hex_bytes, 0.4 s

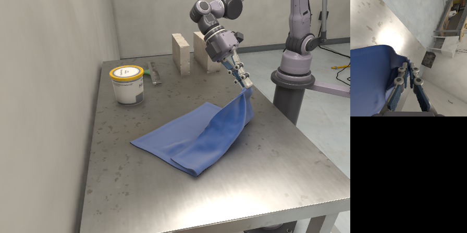R 180 320 672, 48 71 -51, 48 -71 -52, 3. Camera 460, -2 53 85, 100 3 0

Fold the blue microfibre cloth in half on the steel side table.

8F67A09F7800800800FC6
